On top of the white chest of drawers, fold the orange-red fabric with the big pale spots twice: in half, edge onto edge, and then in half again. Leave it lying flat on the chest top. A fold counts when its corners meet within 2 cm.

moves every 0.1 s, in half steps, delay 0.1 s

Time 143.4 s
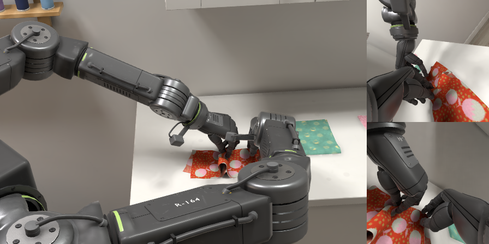C536 R532681469487596523515479597016t511524605i519552608m503553606r489554603l476555593e524621367 L516683469512597520401512504000t512464605i521456606m503455606r490462603l477461592e418616473

R500496488513498494500i499510498r500506499l501508499
R500498488513498494500i499503498
R498498488513498494500t501500500r500502500
R500500488513500492500
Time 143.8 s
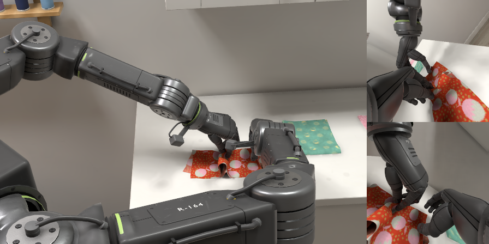C536 R533681468491595531513471595034t512516604i518563606m503562606r489562602l477564592e526621363 L516683469512597520401512504000t512464605i521456606m503455606r490462603l477461592e418616473

R500500488513498492500
R502506488511498494500
R504514488
R507516491
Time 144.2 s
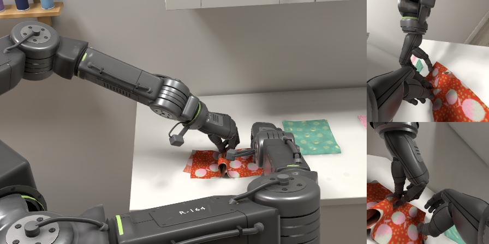C536 R534682466495593537510463592034t513516604i518563606m503562606r490563602l477565592e527621360 L516683469512597520401512504000t512464605i521456606m503455606r490462603l477461592e418616473

R511514492
R516508490
R518502489
R518500487
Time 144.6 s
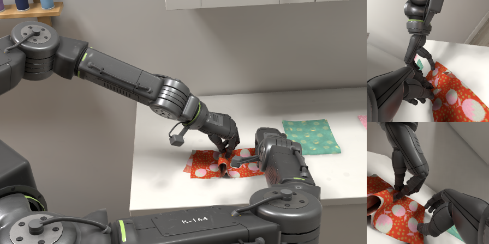C536 R536684465495592538510463592033t513517604i518563606m503562606r490563602l477565592e526626358 L516683469512597520401512504000t512464605i521456606m503455606r490462603l477461592e418616473

R518500489
R518500489t499499500
R518500489
R516496488
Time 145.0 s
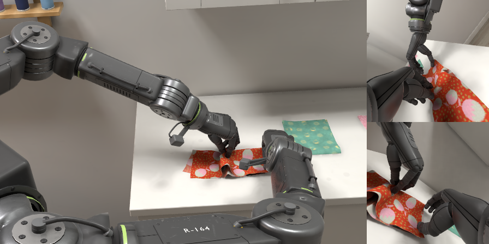C536 R540684463495592538510463592032t514518604i518563606m503562606r490563602l477565592e526629356 L516683469512597520401512504000t512464605i521456606m503455606r490462603l477461592e418616473

R512492490t498498501
R507482495t497497501
R500470500t499499500
R495466503
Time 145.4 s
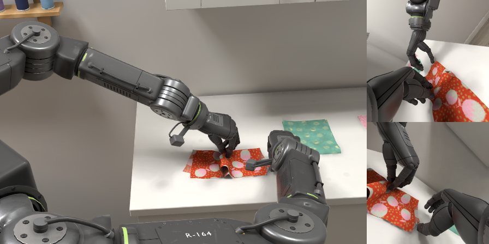C536 R543683462495592538510463592034t512515605i518563606m503562606r490563602l477565592e527631354 L516683469512597520401512504000t512464605i521456606m503455606r490462603l477461592e418616473

R493476503t501501500
hold
hold
hold
